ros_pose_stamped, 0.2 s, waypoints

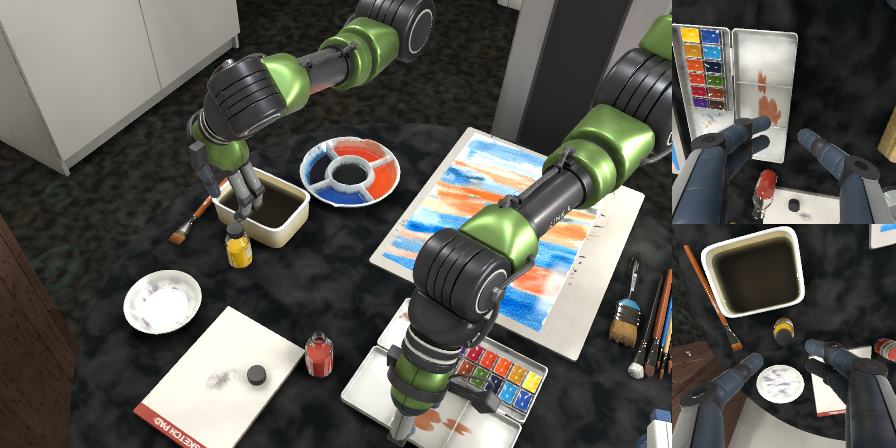R 579 -320 151, 0 0 -100, 11 99 0, 46, tips 0 -32 146, 12 31 147, -12 31 147. L 702 73 101, -10 0 -99, 99 0 -10, 30, tips 0 24 146, 12 -23 147, -12 -23 147. Camera 1043 170 835, -56 -36 -75, -54 84 0
right_pose: {position: {x: 0.5790, y: -0.3199, z: 0.1515}, orientation: {x: 0.053, y: 0.999, z: -0.001, w: 0.000}}
right_gripper: {position: 0.0458}
right_thumb: {thumb_x: 0.0000, thumb_y: -0.0319, thumb_z: 0.1458}
right_index: {index_x: 0.0115, index_y: 0.0310, index_z: 0.1465}
right_middle: {middle_x: -0.0115, middle_y: 0.0310, middle_z: 0.1465}
left_pose: {position: {x: 0.7024, y: 0.0727, z: 0.1010}, orientation: {x: -0.706, y: -0.707, z: 0.036, w: 0.038}}
left_gripper: {position: 0.0298}
left_thumb: {thumb_x: 0.0000, thumb_y: 0.0241, thumb_z: 0.1457}
left_index: {index_x: 0.0115, index_y: -0.0228, index_z: 0.1467}
left_middle: {middle_x: -0.0115, middle_y: -0.0228, middle_z: 0.1467}

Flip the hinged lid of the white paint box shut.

right_pose: {position: {x: 0.5795, y: -0.3196, z: 0.1281}, orientation: {x: 0.053, y: 0.999, z: -0.001, w: 0.000}}
right_gripper: {position: 0.0462}
right_thumb: {thumb_x: 0.0000, thumb_y: -0.0321, thumb_z: 0.1458}
right_index: {index_x: 0.0115, index_y: 0.0314, index_z: 0.1468}
right_middle: {middle_x: -0.0115, middle_y: 0.0315, middle_z: 0.1468}
left_pose: {position: {x: 0.7022, y: 0.0725, z: 0.0776}, orientation: {x: -0.706, y: -0.707, z: 0.036, w: 0.037}}
left_thumb: {thumb_x: 0.0000, thumb_y: 0.0242, thumb_z: 0.1459}
left_index: {index_x: 0.0115, index_y: -0.0227, index_z: 0.1469}
left_middle: {middle_x: -0.0115, middle_y: -0.0227, middle_z: 0.1469}
